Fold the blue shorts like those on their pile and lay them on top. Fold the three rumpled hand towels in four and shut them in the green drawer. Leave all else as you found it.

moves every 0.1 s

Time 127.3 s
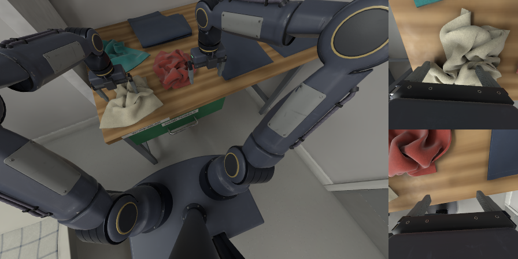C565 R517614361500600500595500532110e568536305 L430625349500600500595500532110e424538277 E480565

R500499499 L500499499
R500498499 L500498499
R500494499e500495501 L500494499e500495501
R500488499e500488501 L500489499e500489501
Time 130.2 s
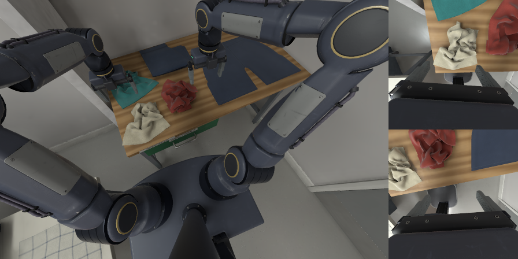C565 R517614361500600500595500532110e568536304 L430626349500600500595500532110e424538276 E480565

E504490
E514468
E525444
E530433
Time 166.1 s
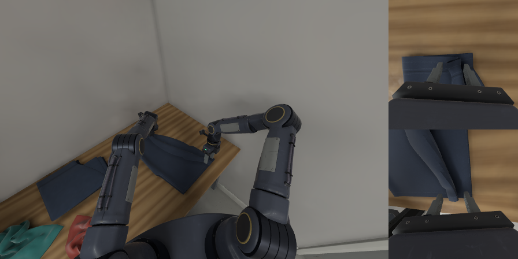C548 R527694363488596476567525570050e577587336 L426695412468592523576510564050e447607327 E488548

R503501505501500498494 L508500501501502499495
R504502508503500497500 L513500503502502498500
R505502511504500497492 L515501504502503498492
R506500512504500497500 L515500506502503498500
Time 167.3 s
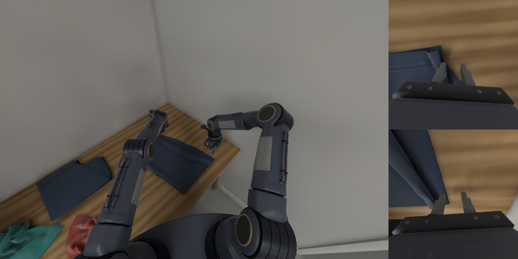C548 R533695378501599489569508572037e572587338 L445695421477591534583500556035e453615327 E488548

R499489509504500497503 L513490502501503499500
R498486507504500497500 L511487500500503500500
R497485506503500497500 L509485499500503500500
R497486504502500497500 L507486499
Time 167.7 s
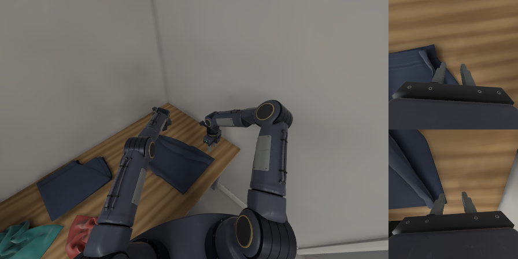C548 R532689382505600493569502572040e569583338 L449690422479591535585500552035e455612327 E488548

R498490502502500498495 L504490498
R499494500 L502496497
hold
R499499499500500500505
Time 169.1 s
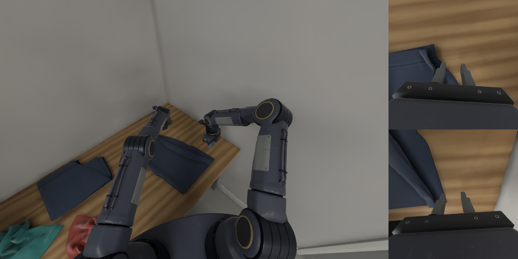C548 R532688382506600494569500572035e568582337 L450688422479591535585500552035e455610327 E488548

hold
L500500498500501500500
R499499498500500500505 L501500497500501500505
R497497496500500501500 L502498492500503500500
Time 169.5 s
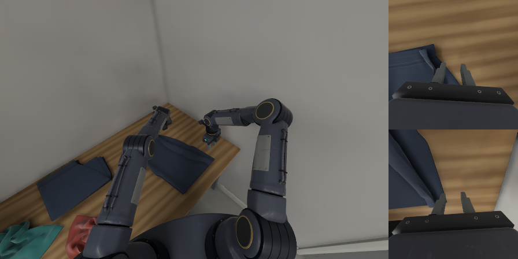C548 R532688382506600494569500572035e568581337 L450688421479591535586500551035e455609327 E488548

R493495493501500502516 L505495486499505499516
R488495489501500503500 L508493476498508499500
R484495486501500504527e503497498 L511494469497511499512
R481496482501500505500 L512496465497514498500
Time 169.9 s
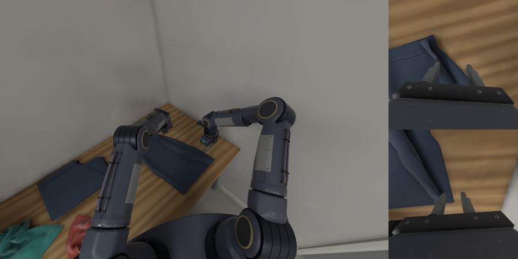C548 R527686378501600496569502572039e569579336 L454686412485593535592500539063e454594324 E488548

R479498480501500505530 L511498465497513498500
R476500477501500504500 L510500467497509499500
R476502476 L509502469498505499500
R477505475 L505505471
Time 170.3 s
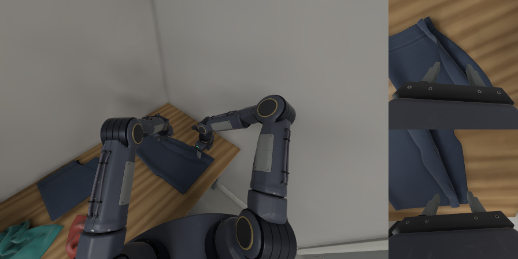C548 R518686370497600497569505572065e567576335 L458687400490594534596500529063e453581320 E488548

R478508477 L503508475500501500505
R485512483 L502512481
R493515492 L502514489
R497516496 L501516494
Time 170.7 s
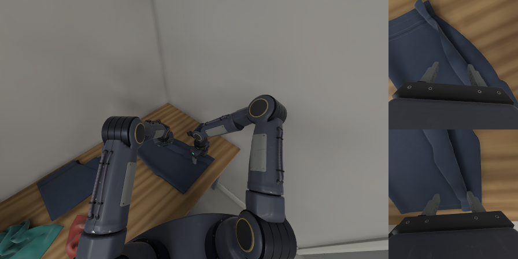C548 R512692363497600497569505572065e561577337 L459692392491594534596500528068e455579319 E488548

R499516498 L500516496499500500497
R500513499 L500512497
R500509499 L501508498500500500507
R500504499 L500504499
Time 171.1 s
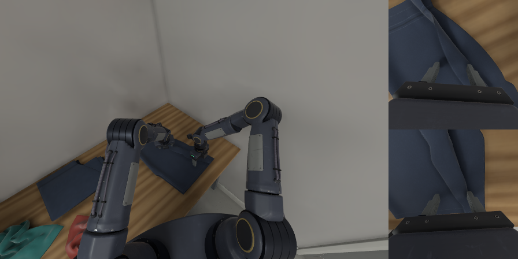C548 R512697363497600497569505572065e560581339 L459697391490594533596500528065e456583320 E488548

hold
hold
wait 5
L500499500
hold
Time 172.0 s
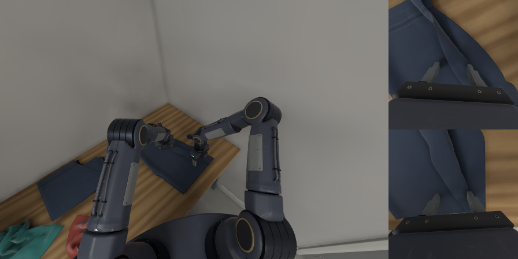C548 R512697363497600497569505572065e560581339 L459697392490594533596500528065e456583321 E488548

hold
hold
R502500501 L503500501
R505501504 L506500503
R508501508 L510500506
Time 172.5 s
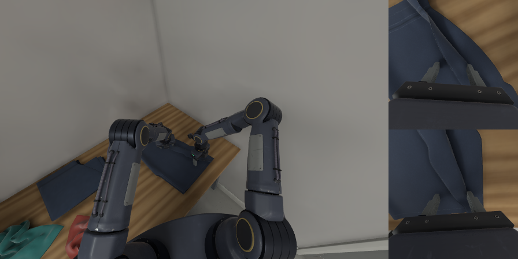C548 R513698364497600497569505572065e560581339 L461698393490594533596500528065e457584321 E488548

R510501510500500500503e511507501 L513499509500500500503
R511500510500500500503 L513499510500500500503
R511499510500500500497 L512499510500500500503
R510499510 L513499510501500500503
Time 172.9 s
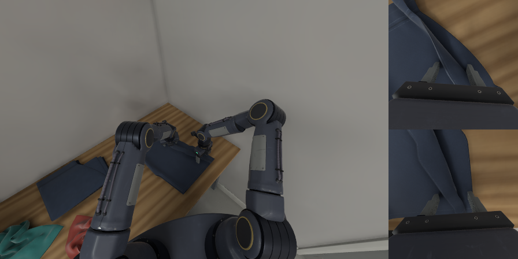C548 R517698368497600497569505572068e564583339 L466697397490594533596500528065e460587322 E488548

R510499510500500500493 L513498510501500500497
R510499510 L513499510
R510499510 L513499511500500500493
R509499509 L513500510
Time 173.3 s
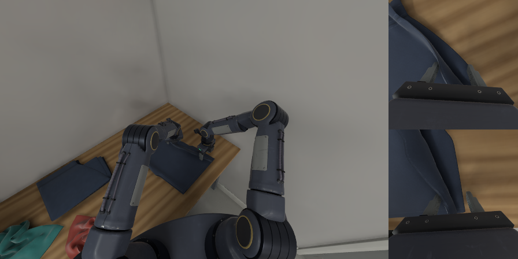C548 R522698373496600496569505572061e567585339 L472697402490594533596500528065e463592323 E488548

R509499510 L514499511
R509499509 L513499510
R510499509500500500497 L513499510
R509499509 L513499510
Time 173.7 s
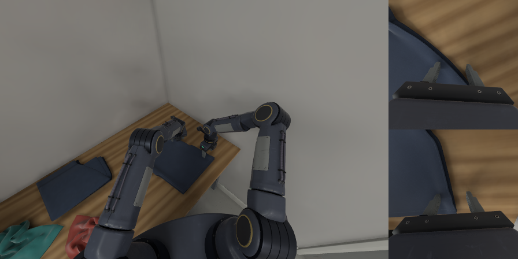C548 R526698378496600496569505572061e569586339 L478697407490594533596500528061e466598324 E488548

R508499509500500500496 L513499510500500499496
R508499509501500500506 L513499510
R508499509501500500497 L513499509501500500497
R506497506 L514497507
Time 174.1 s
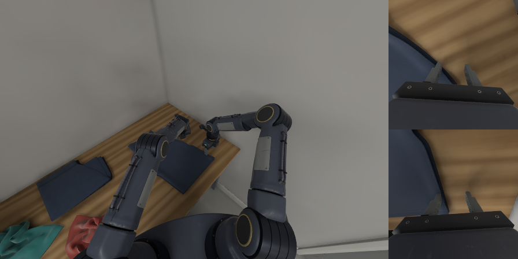C548 R530698382496600497569505572057e571588339 L484697411490594533596500528054e468605324 E488548

R504495504500500500495 L513494505
R502489502500500500505 L509490501
R501484500 L506486498500500500497
R499481498 L504482497
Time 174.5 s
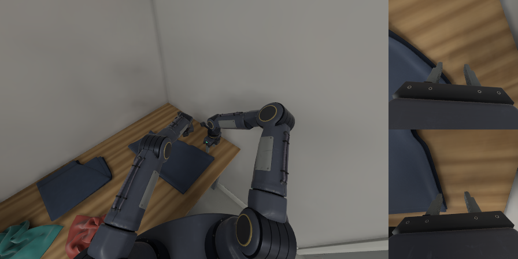C548 R531694383496600497569505572052e572586338 L487694412490594533596500528051e471606324 E488548

R499482498 L503483497
R499485499 L502486497
R499489499 L500490497
R499493499500500500503 L500494498
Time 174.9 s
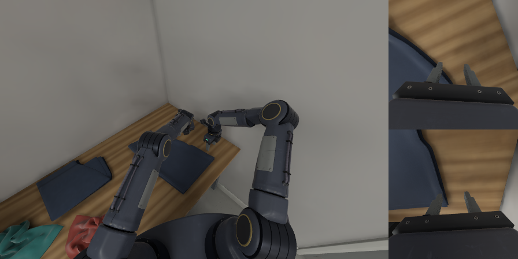C548 R531688383496600497569505572055e573582336 L488688411490594533596500528051e471601323 E488548

hold
R500499499500500499495
L499499498
hold
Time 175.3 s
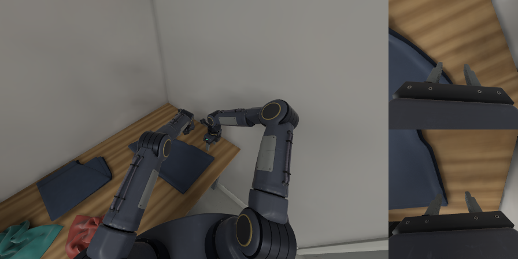C548 R531687383497600497569505572055e572582336 L489688411490594533596500528051e471601323 E488548

R499499498500500500505
hold
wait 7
L499499498
hold
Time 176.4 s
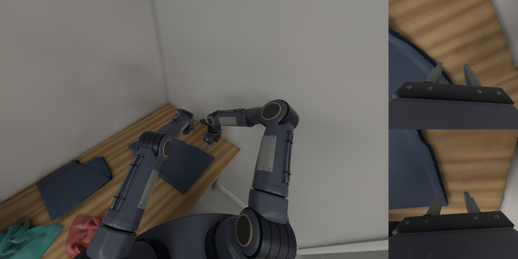C548 R531687382497600496569505572050e572582336 L488688411490594533596500528051e471601323 E488548

hold
hold
R498498499501497500500 L491497497500499500496
R495497498501492500503 L481495494501498500491
R492495498501488500500e500504502 L471494492502497500500
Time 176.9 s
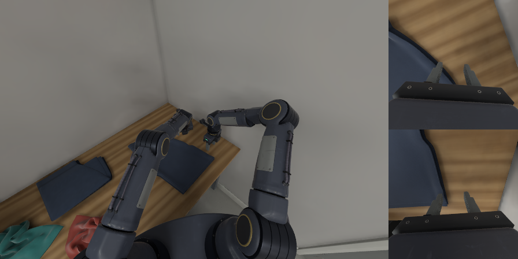C548 R530687382497600497565504576050e572582336 L485687410490594534596500529051e469598323 E488548

R490494497501484499505 L465493491502496501485
R490494498501482499500 L461493492502495501500
R489494497501482499505 L461494493503495501490
R489494498502482500500 L460496494503496501500
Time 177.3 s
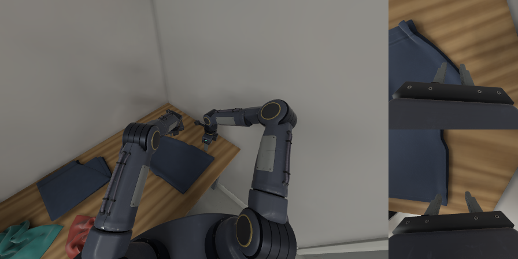C548 R526685382498600498545503589056e571582336 L470685408486592536594500535031e463588321 E488548

R489495498502482500500 L462497495503496501494
R489495498502482499500 L461498496502495501500e481494500
R489496498501483499504 L462498496502495501495e481496501
R489496498501483500500 L462498497502496501500
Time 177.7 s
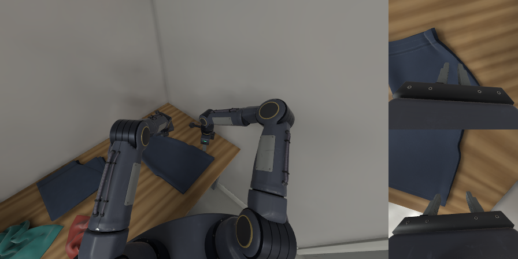C548 R522683382500600500521501598060e570582337 L454684407483591538591500541020e456584321 E488548

R489496498501482500503 L464498498502496501497
R490496498501482499500 L466500500
R491497499500482499500 L468502501501499500497
R492498499500482500500 L467504503
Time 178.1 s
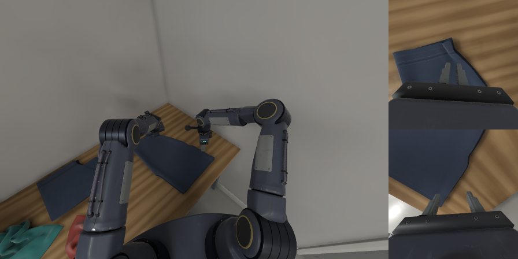C548 R518682381500600500495500600063e568582338 L440685407481590539590500544014e449584321 E488548

R491498499500482500505 L467506504500500500497
R491498498500482500500e499508503 L469508504
R491497499500482500500 L472509503
R492498499500483500500 L479510503
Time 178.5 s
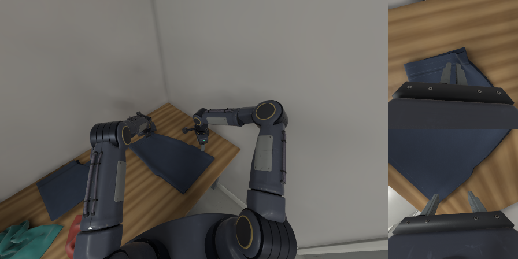C548 R515681381500600500469500595068e568584338 L427688409481590539590500544011e441588322 E488548

R492498499500483500500 L486510503
R493499499500486500500 L494513503
R495499499500489500505 L498515503501500500503
R496499499501490500500 L503514504
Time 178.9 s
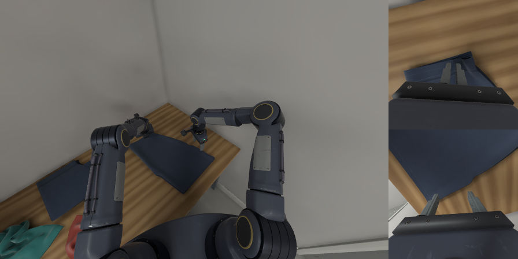C548 R512681381500600500450500587068e566586339 L424694411481590539590500544011e438594324 E488548

R496500499501490500500 L505511505
R496500498500492501500 L508506507500500500496
R497499498500494500505 L509502509
R499499499500495500497 L510500509500500500494
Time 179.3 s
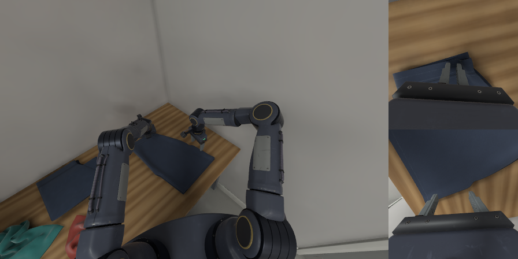C548 R510681381500600500440500580073e566586340 L426697414481590539590500544014e440600325 E488548

R498499499500495500500 L510499509
R499499499500496500500 L509499509
R498499499500496500507 L510499509500500500506
R498499499500494500500 L510497507
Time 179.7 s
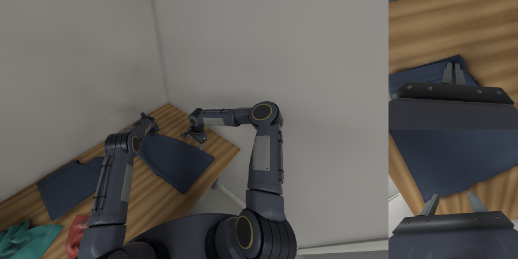C548 R509681381500600500435500576070e566587340 L430697418481590539590500545005e443606326 E488548

R498499500500492500500 L509494504501500500512
R498499501500492500500 L507485498
R497499501500495500500 L506478492500500500514
R498499500500497500500 L503478489
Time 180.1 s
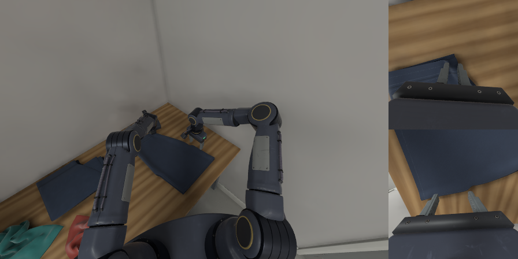C548 R509681382500600500427500569070e565587340 L434692418481590540589499545019e445601326 E488548

R499499500500498500500 L502485490
L500492494
hold
hold
hold
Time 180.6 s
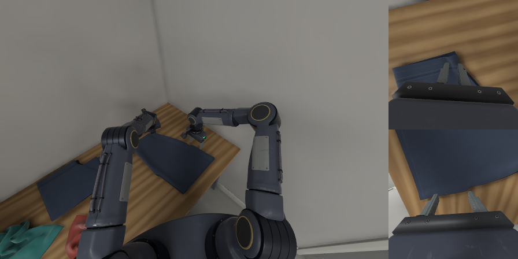C548 R508681382500600500426500568070e565588340 L434688416481590539590500545019e445595325 E488548

hold
hold
L501499499
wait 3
R498500499 L500496491499504500504
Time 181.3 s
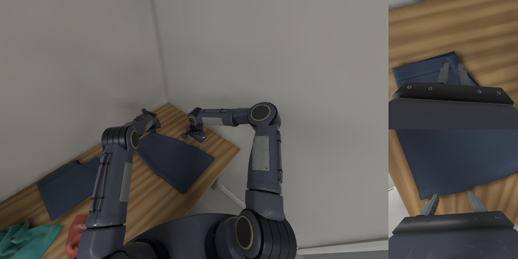C548 R508681382500600500426500568070e565588340 L434688416481590539590500545019e445595325 E488548

R497500500 L501493482498508500511
R495499501 L501489473496511500500
R494499501 L503489466494514499509
R493500501 L504490463493516499500
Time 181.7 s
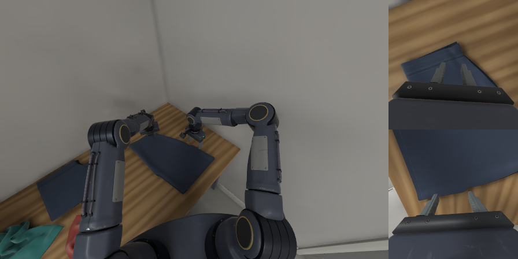C548 R506681383500600500426500568070e563588341 L435685406487592537595501530037e440584321 E488548

R493500502 L504492463493516499506
R492500503 L505494464493516499500
R491500503 L505495465493516499507
R490500504 L506497466493516499500
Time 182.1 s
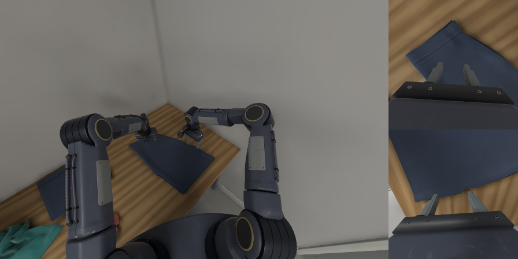C548 R503682385500600500426500568070e560590342 L437682392496595530600502507050e432574315 E488548

R490500504 L507498465493516499507
R490501504 L508499466493516499500
R490501503501499500500 L509499466493516499504
R489502503e491510504 L510500467493516500500
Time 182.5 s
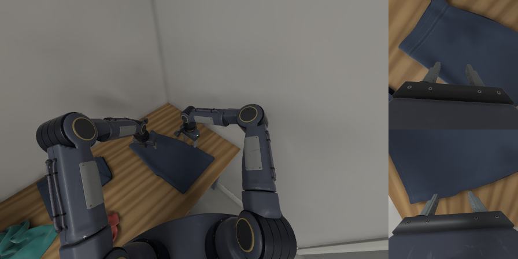C548 R499682387500600500426500567070e556592343 L440682378503598521599501483061e426570310 E488548

R489502504 L510501469494516501503
R487504506 L511504470495516502500
R485505506 L512507469495516502500
R484507506 L513509469494516503500
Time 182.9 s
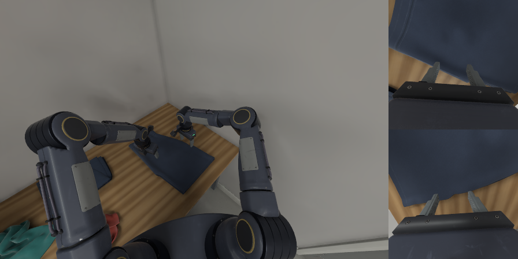C548 R494684389500600500426500567070e551596345 L444684365504599512592501461064e425567308 E488548

R485509506 L514510470494516503505e501502502
R487511505 L512513474495516503500
R489512504 L509515478495516503500
R492513503 L506516485495514502500
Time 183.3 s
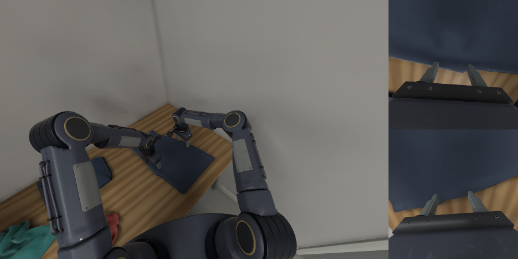C548 R488689392500600500426500567070e544602346 L449689354501600504580501440069e426568309 E488548

R496514502 L503515492497510501500
R499514500 L501515497498505501500
R500513499 L501513499
R501512499 L501512499
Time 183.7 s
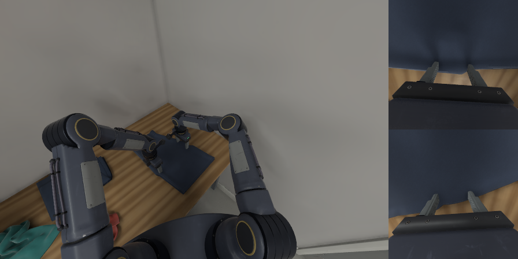C548 R487695393500600500426500567070e542606346 L450696352500600500574500433069e427573312 E488548

R501512499 L500512499
R501510499 L500510499
R500507500 L500506500
L500503499
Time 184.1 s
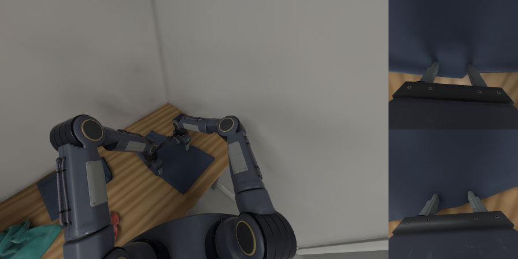C548 R487699393500600500426500567070e541608346 L450700352500600500574500433069e428576314 E488548

R500501499 L500502499
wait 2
R500501499500500500490 L500502499500500500490
L500502499500500500490
L500502499500500500490
hold
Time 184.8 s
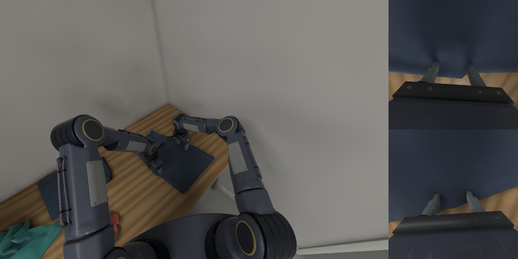C548 R487700393500600500426500567060e541609347 L450700353500600501574501433060e428576315 E488548

hold
hold
R500501498500500500490 L500502498500500499490
R500501498500500500490 L500502498500500499490
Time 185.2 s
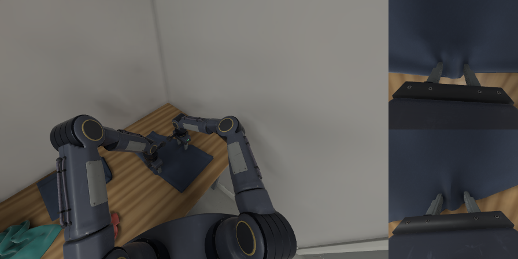C548 R487699393500600500426500567051e541609346 L450700353500600501574500433049e428576314 E488548

L500502498500500500503
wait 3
R501502499500500500490 L500502498500500500490
R501502499500500500490
R500502499500500500490
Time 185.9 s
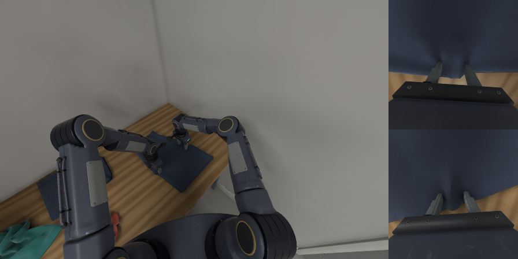C548 R487700393500600500426500567051e541609347 L450700353500600501574501433052e428576314 E488548

hold
hold
R501502498500500500503
R501502498500500500492 L500502498499499500490
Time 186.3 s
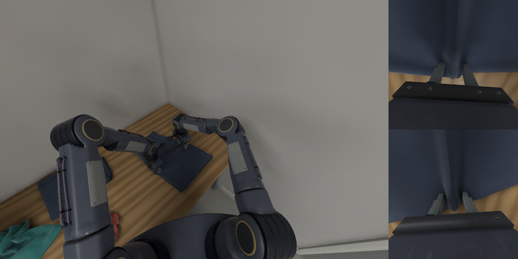C548 R487700393500600500426500567044e541609347 L450700353500600501574501433043e428576314 E488548

R501502498500500500490 L500502498499499500490
hold
hold
hold
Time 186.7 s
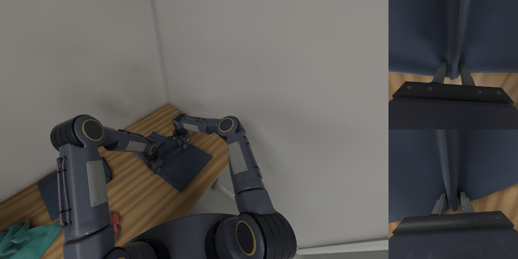C548 R487700393500600501426499567033e541609347 L450700353500600500574500433033e428576315 E488548

hold
R500502498499500500490 L500502499500500500490
R500502499499500500490 L500502499500500500490
R500502499500500500490 L500502498500500499490
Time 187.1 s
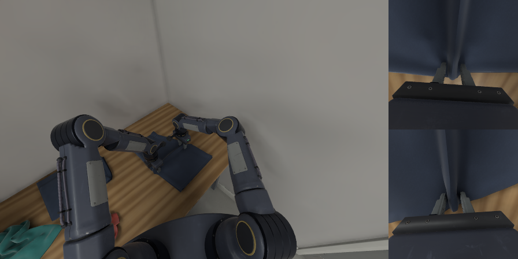C548 R487700393500600500426500567034e541609347 L450700353500600501574501433033e428576315 E488548

hold
R501502498 L500502499500500500500
hold
R501502498500500500490 L500502498500500500490
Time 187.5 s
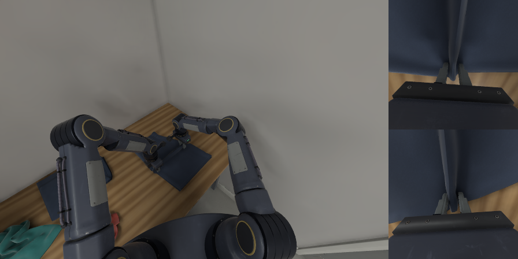C548 R487699393499600500426499567024e541609347 L450700353500600501574501433017e428576314 E488548

R501502498500500500490 L500503498500500500490
R501502498500499499490 L500503498500500500503
hold
R501502498499500500503
